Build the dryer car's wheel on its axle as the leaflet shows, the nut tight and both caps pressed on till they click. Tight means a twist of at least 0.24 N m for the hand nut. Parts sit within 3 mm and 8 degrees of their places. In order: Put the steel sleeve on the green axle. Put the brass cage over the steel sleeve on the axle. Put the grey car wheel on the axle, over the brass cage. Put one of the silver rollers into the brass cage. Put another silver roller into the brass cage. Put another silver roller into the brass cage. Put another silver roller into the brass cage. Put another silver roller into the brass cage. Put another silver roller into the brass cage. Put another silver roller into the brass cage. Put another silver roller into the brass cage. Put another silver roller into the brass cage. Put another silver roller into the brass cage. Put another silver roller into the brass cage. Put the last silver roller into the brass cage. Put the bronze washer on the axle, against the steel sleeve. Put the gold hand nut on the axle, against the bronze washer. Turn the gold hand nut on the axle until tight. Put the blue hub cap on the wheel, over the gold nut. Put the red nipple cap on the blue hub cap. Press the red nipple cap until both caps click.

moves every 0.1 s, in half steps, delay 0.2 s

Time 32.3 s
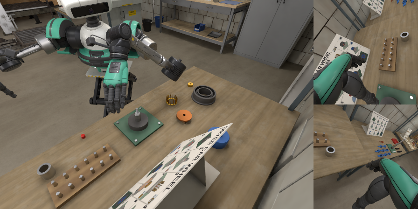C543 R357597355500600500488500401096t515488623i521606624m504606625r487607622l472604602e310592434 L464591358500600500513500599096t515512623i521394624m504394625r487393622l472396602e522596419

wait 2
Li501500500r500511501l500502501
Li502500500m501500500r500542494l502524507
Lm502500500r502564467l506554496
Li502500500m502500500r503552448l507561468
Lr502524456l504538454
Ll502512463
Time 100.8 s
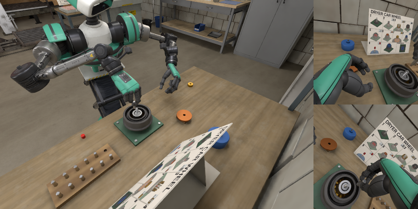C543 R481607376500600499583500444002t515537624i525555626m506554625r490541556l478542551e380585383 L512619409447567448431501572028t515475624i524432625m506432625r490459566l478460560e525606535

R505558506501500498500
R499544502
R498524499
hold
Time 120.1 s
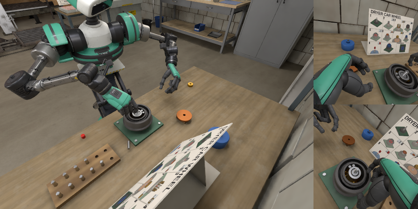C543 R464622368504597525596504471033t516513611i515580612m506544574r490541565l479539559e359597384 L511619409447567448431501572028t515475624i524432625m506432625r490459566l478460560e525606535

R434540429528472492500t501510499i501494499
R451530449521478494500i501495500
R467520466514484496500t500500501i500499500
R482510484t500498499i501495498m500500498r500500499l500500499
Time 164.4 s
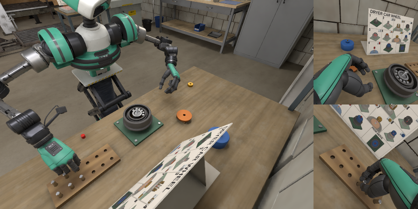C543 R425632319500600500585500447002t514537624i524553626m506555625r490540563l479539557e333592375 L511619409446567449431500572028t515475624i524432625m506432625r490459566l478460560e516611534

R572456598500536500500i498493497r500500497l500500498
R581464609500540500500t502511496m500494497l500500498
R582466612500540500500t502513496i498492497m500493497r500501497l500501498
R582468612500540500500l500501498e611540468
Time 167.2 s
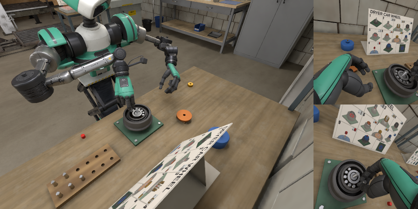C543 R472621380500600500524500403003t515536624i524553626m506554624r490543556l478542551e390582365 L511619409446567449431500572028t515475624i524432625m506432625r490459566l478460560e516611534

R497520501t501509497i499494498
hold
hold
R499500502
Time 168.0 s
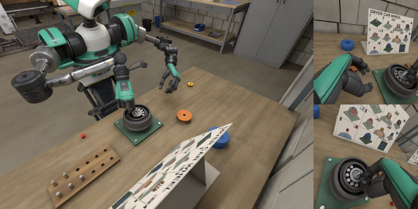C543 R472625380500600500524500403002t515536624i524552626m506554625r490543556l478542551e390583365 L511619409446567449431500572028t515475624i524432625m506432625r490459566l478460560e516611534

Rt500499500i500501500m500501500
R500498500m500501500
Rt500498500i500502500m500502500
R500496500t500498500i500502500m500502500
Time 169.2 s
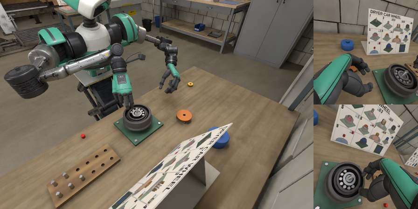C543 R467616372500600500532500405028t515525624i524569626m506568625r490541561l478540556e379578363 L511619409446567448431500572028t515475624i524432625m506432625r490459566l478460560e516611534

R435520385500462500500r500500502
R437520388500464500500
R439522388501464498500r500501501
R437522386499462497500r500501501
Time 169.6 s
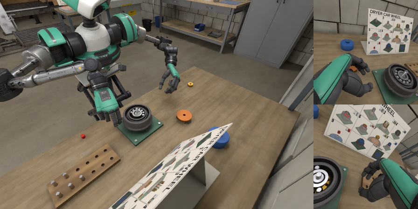C543 R454620349499600500556501417028t515525624i523569626m506568625r490539565l479539559e355581365 L511619409446567449431500572028t515475624i524432625m506432625r490459566l478460560e516611534

R435522381499462497500e443498522
R435524379500464500500
R437528386500464500500
R445540403498464499500
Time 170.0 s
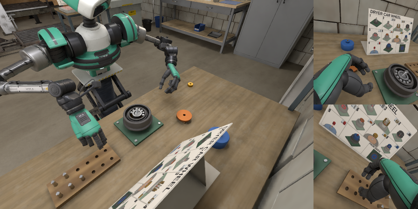C543 R442624325500600500575500434028t515525624i523568626m506568625r490540566l479539559e343581369 L511619409446567449431500572028t515475624i524432625m506432625r490459566l478460560e516611534

R461554431498476499500
R479564460498490499500
R493560483
R499546496
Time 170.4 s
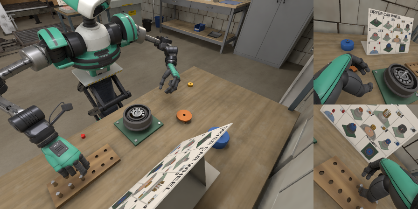C543 R433634310500600500585500448028t515525624i523568626m506568625r490540566l479539559e343584369 L511619409446567449431500572028t515475624i524432625m506432625r490459566l478460560e516611534

R502524501
R501508503500500500500
hold
hold
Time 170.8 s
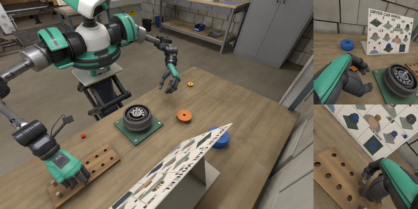C543 R433641309500600500585500448028t515525624i523568626m506568625r490540566l479539559e343586369 L511619409446567449431500572028t515475624i524432625m506432625r490459566l478460560e516611534

hold
Rt500504501i500494500m500496501
hold
Rt500504500i500494500m500496500
Rt500506500i500494500m500494500
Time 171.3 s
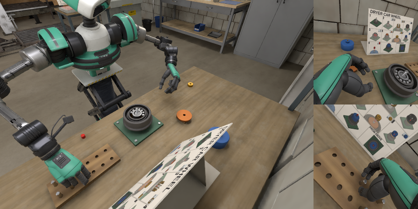C543 R433641309500600500585500448022t515528625i524564626m506565626r490540566l479539559e343586369 L511619409446567449431500572028t515475624i524432625m506432625r490459566l478460560e516611534

Rt500506500i500494500
Rt500505500i500494500m500495500
Rt500505500i500494500m500494500
Rt500506500i500494500m500494500
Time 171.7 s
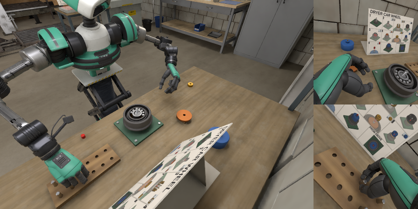C543 R433641309500600500585500448009t515534625i524557626m506559626r490540566l479539559e343586369 L511619409446567449431500572028t515475624i524432625m506432625r490459566l478460560e516611534

Rt500504500i500494500m500494500
Rt500506498i499497498m500498498
Rt501511495i499496497m500496496r500500497l500500498
Rt501516493i498495497m500494495l501500497
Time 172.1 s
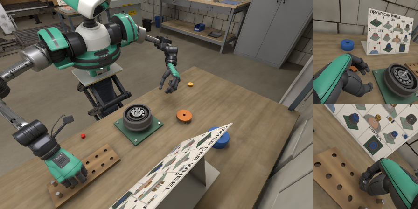C543 R433640309500600500585500448004t515535625i524552626m506556627r490540566l479539559e343586369 L511619409446567449431500572028t515475624i524432625m506432625r490459566l478460560e516611534

Rt501512495i499496498m500494497r500500497
Rt500508498m500495498r500500497l501501497
R500490500r500500497
R500474500l500500498
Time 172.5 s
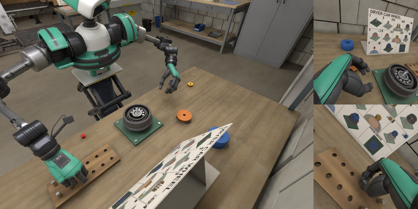C543 R433641309500600500585500448003t515538624i524553625m506557625r490540562l479539556e343586369 L511619409446567449431500572028t515475624i524432625m506432625r490459566l478460560e516611534

R503450505t501509497r500501497l500500498
R508428515
R523424541500506500500r500501497l500501498
R541440576500512500500
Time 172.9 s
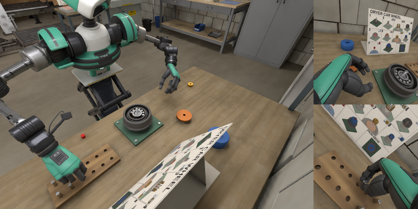C543 R434632310500600500585500448003t515538624i524553625m506557625r490541559l479540554e343584369 L511619409446567449431500572028t515475624i524432625m506432625r490459566l478460560e516611534

R557458604500516500500t501509497m499494497r500501498l500501498e505484497
R567466615500516500500t501511497m499493497e515486492
R570468618500518500500t501512496i499495499m500492497r499501499l500501499e534488485
R567470620502518501500t501513496i498494498r499502499e548492481
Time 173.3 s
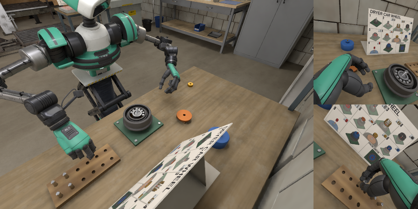C543 R446621332501600499579499439002t515538624i524553625m506557625r490542556l478541551e343581369 L511619409446567449431500572028t515475624i524432625m506432625r490459566l478460560e516611534

R567464620502518501500m500492496e561488479
R567466620502518501500e576486478
R568464618500518500500e593486479
R567466615500516500500e603482484
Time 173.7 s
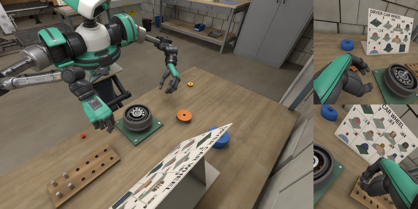C543 R459615356500600500570500429002t515538624i523553625m506557625r490543556l478542551e355579365 L511619409446567449431500572028t515475624i524432625m506432625r490459566l478460560e516611534

R558482602500514500500e599486491
R546506581502512501500e578490497
R527530553502508501500
R512538523
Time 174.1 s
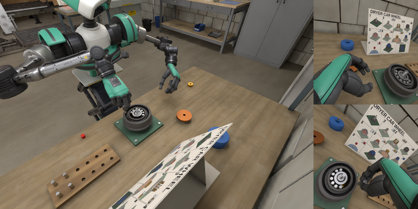C543 R469612373500600500564500423002t515538624i523553625m506557625r490543556l478542551e373576363 L511619409446567449431500572028t515475624i524432625m506432625r490459566l478460560e516611534

R503534505t501511496i499496498m500494497
R500518500t501508497
R500504500
Ri499496499
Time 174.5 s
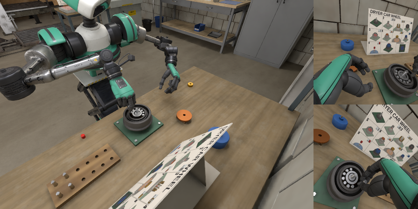C543 R471618376500600500563500422002t515538624i524554625m506557625r490543556l478542551e376578363 L511619409446567449431500572028t515475624i524432625m506432625r490459566l478460560e516611534

hold
hold
R498502499
R497506501
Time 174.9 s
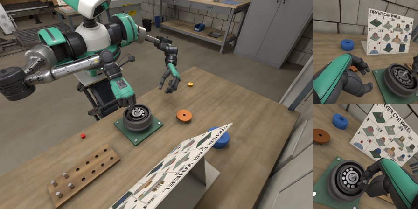C543 R471618376500600500563500422003t516537624i524553625m507557625r490543556l478542551e376578363 L511619409446567449431500572028t515475624i524432625m506432625r490459566l478460560e516611534

R497508501
R497508501
R500508500
R500510500
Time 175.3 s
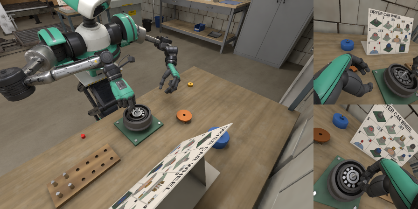C543 R471620376500600500563500422003t516537624i524553625m507557625r490543556l478542551e376579363 L511619409446567449431500572028t515475624i524432625m506432625r490459566l478460560e516611534

R501512498
R498516499
R498522499
R499526502
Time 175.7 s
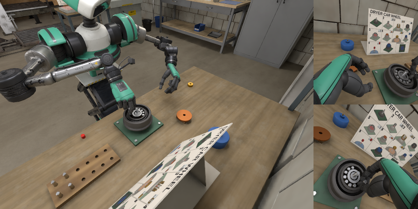C543 R471622376500600500563500422003t516537624i524553625m507557625r490543556l478542551e375580363 L511619409446567449431500572028t515475624i524432625m506432625r490459566l478460560e516611534

R499518502
hold
hold
R498498499t500507498i500498499m499496498
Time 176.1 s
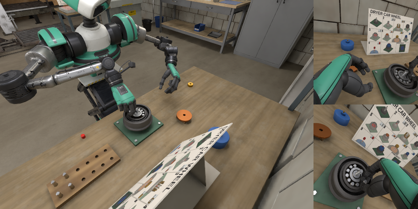C543 R471626377500600500563500422003t516537624i524553625m507557625r490543556l478542551e375582363 L511619409446567449431500572028t515475624i524432625m506432625r490459566l478460560e516611534

R498496499t500502499i500499499m500498499
Rt500499500i500501500m500501500
Rt500498500
Rt500498500i500502500m500502500
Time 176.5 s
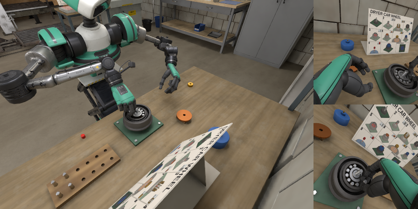C543 R471626376500600500563500422005t515536624i524554625m506558625r490543556l478542551e375582363 L511619409446567449431500572028t515475624i524432625m506432625r490459566l478460560e516611534

R500496500t500498500i500503500m500502500
R500486500t500495500i500508500m500506500r500499501l500499501
R500472500t500490500i500514500m500510500r500499502l500500503
R497452495t500492500i500511500m500508500r500498506l500499504
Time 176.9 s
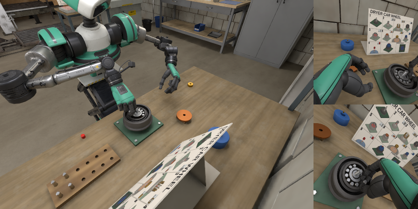C543 R471625376500600500563500422011t515534624i524558625m506561625r490543556l478542551e375581363 L511619409446567449431500572028t515475624i524432625m506432625r490459566l478460560e516611534

R488442484500498500500m500504500r500499504l501498506e484476499
R464462455500494500500i500501500r500499506e445482502
R439492426500488500500r500499505l501500502
R421512404500486500500r500499503l500500502
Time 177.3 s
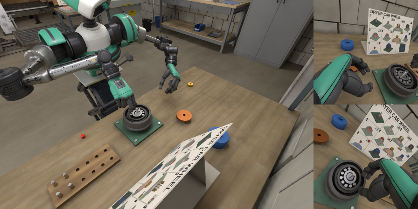C543 R468616373500600500564500423028t515526624i524569625m506568625r490541562l478539557e371578363 L511619409446567449431500572028t515475624i524432625m506432625r490459566l478460560e516612534

R413520397500484500500r500500502
R411520395500484500500r500500501
R413520395500484500500l501500501
R413518395500484500500
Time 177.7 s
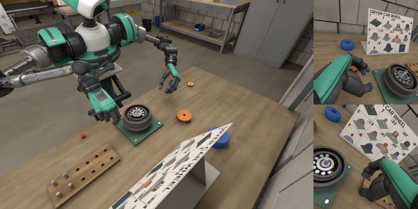C543 R451619353500600500572500431028t515525624i524568625m506568625r490540565l478539559e348580367 L511619409446567449431500572028t515475624i524432625m506432625r490459566l478460560e516611534

R413518395500484500500
R413520395500484500500
R413522397498484499500
R415528402498484499500
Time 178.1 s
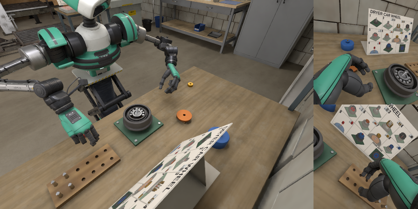C543 R434623331500600501579500439028t515525624i524568625m506568625r490540566l479539559e334581374 L511619409446567449431500572028t515475624i524432625m506432625r490459566l478460560e516611534

R421536410500484500500
R444552432500488500500
R467566458
R489562482
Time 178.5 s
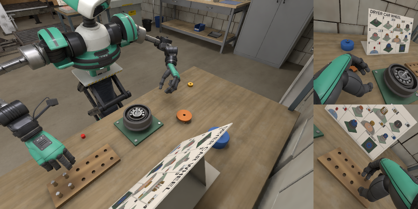C543 R419630313501600501585500448028t515525624i524568625m506568625r490540566l479539559e331582376 L511619409446567449431500572028t515475624i524432625m506432625r490459566l478460560e516611534

R497546495
R502524501
hold
hold
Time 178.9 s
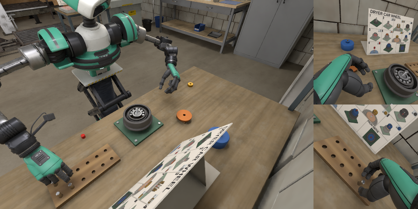C543 R417640311500600501586500448028t515525624i524568625m506568625r490540566l479539559e332583376 L511619409446567449431500572028t515475624i524432625m506432625r490459566l478460560e516611534

hold
Rt500504500i500495500m500495500
hold
Rt500504500i500495500m500495500
Rt500504500i500495500m500494500
Ri500495500m500495500
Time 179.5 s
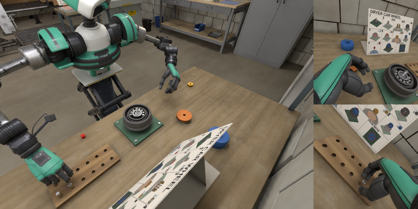C543 R417640311500600500586500448020t515529624i524564625m506564625r490540566l479539559e332583376 L511619409446567449431500572028t515475624i524432625m506432625r490459566l478460560e516611534

Rt500503500i500495500m500494500
Rt500504500i500495500m500494500
Ri500495500m500494500
Rt499504500i500494500m500494500
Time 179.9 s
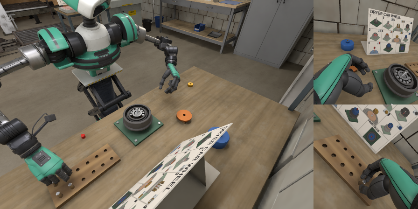C543 R417640311500600500586500448009t515533624i524558626m506557626r490540566l479539559e332583376 L511619409446567449431500572028t515475624i524432625m506432625r490459566l478460560e516611534

Rt499499500i499494499m500499499
Rt500505498i499498499m500498498
Rt501512496i498497498m499496497r500500497l500500497
R500490500t502515495m499495497
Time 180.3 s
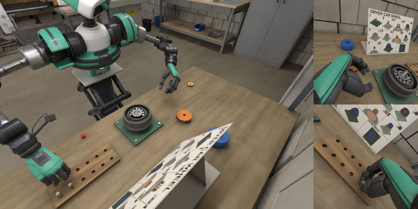C543 R417640311500600500586500448006t515533625i524553626m507554626r490540566l479539559e332583376 L511619409446567449431500572028t515475624i524432625m506432625r490459566l478460560e516611534

R500470500t502510497m499496498r500500497l501500497
R506446506t501508498i499495498m500495498r500500497l501501498
R514428517i499493497l501501498
R535428540i499494498r500500497l500500498
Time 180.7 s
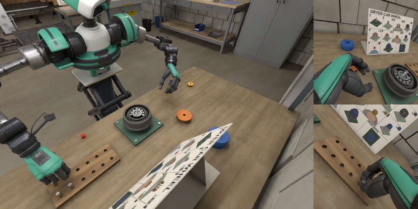C543 R417637311500600500585500448003t515537623i524556626m506553625r490540563l479539556e331583376 L511619409446567449431500572028t515475624i524432625m506432625r490459566l478460560e516611534

R561444572r500500497l500500498
R585462596t501510497l500500498e519492485
R597468604t501511496i498493497m500495498r500501497l500501498e532490479
R599468605t501513496l500501498
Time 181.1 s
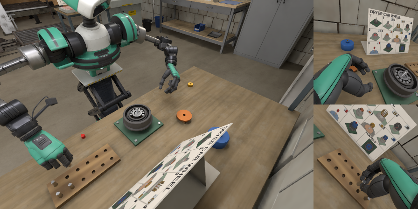C543 R426624321500600500585500448003t515536624i524555625m506553625r490540559l479540554e333581375 L511619409446567449431500572028t515475624i524432625m506432625r490459566l478460560e516611534

R597468606t501512496
R596468608r500501499l500501499
R597470610i498492497m499494497
R597470610
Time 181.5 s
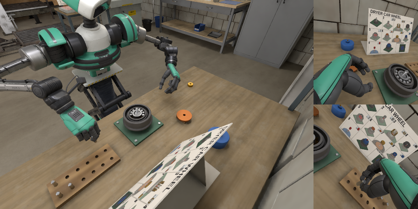C543 R448617345500600500585500448002t515536624i524555625m507553625r490541557l478541551e343580369 L511619409446567449431500572028t515475624i524432625m506432625r490459566l478460560e516612534

R596470608r500502499e603484474
R585484596e596482482
R566508575
R541528549
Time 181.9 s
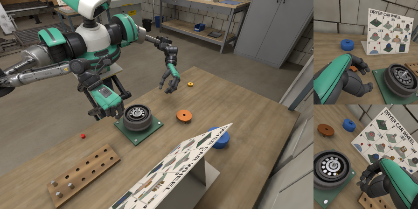C543 R465612364500600500585500448002t515537624i524555625m506552625r490543556l478542551e363577364 L511619409446567449431500572028t515475624i524432625m506432625r490459566l478460560e516611534

R518538522
R503532505
hold
hold
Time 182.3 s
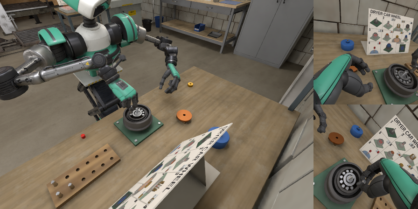C543 R473618373500600500585500448002t515537624i524555625m506552625r490543556l478542551e369579363 L511619409446567449431500572028t515475624i524432625m506432625r490459566l478460560e516611534

hold
hold
hold
R499500497
R499502497
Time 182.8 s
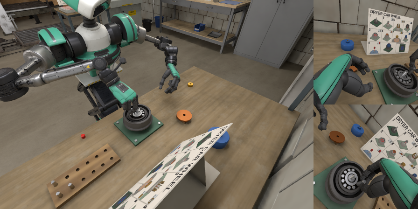C543 R473619373500600500586500448002t515537624i524555625m506552625r490543556l478542551e369579363 L511619409446567449431500572028t515475624i524432625m506432625r490459566l478460560e516611534

R499502497
R501504498
R500508500
R500512500
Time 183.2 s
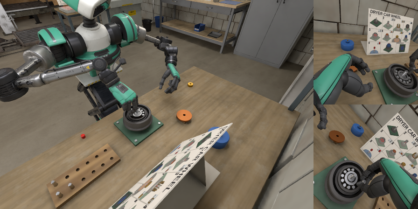C543 R473620372500600500586500448002t515537624i524555625m506552625r490543556l478542551e369579363 L511619409446567449431500572028t515475624i524432625m506432625r490459566l478460560e516611534

R500516500m500496498
R500522500
R497526501
R497518501
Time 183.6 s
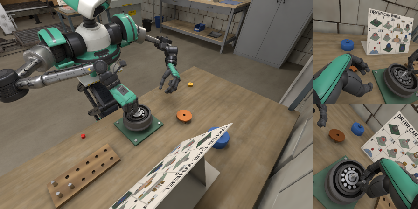C543 R473624372500600500586500448002t515537624i524555625m506552625r490543556l478542551e369581363 L511619409446567449431500572028t515475624i524432625m506432625r490459566l478460560e516611534

hold
hold
hold
R500498500t500506498i499496499m500498499
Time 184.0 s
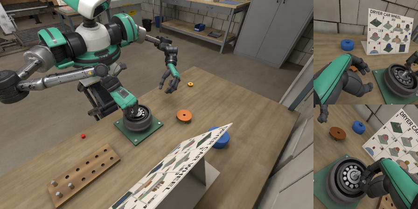C543 R473625373500600500586500448002t515537624i524555625m506552625r490543556l478542551e368582363 L511619409446567449431500572028t515475624i524432625m506432625r490459566l478460560e516611534

Rt499500500i500499500m500499500
R500496500t500499500i500501500m500501500
Rt500498500i500502500m500502500
Rt500498500i500502500m500503500
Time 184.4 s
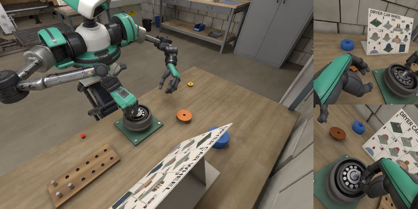C543 R473625372500600500586500448005t515535624i524556626m506553625r490543556l478542551e368582363 L511619409446567449431500572028t515475624i524432625m506432625r490459566l478460560e516611534

R500498500t500498500i500503500m500503500
R500486500t500492500i500509500m500512500r500498504l501498502
R498470499t500491500i500510500m500513500l500499502
R495450494t500494500m500510500r500498507l501498506
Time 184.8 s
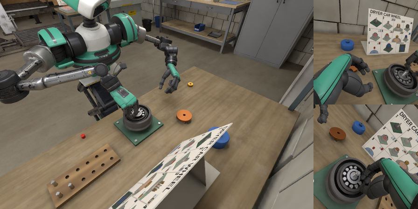C543 R473624372500600500586500448013t515532624i524560626m506558625r490543556l478541551e368581363 L511619409446567449431500572028t515475624i524432625m506432625r490459566l478460560e516611534

R488440484l500500504
R467460450l500499502e461482504
R445490416r500500502l500500502
R429516394r500500502
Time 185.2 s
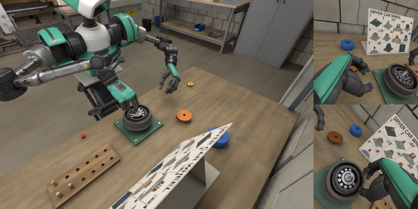C543 R470614368500600500586500448027t515526624i524568626m506568625r490541563l478540556e365578363 L511619409446567449431500572028t515475624i524432625m506432625r490459566l478460560e516611534

R426524389
R424526388r500500502l500500502
R425524391
R425522391
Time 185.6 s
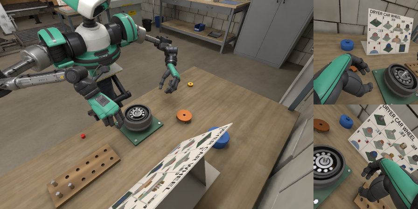C543 R453619343500600500586500448028t515526624i524568626m506568625r490541566l478540559e350580366 L511619409446567449431500572028t515475624i524432625m506432625r490459566l478460560e516611534

R425522391
R426522389
R425522391e483496507
R428526396
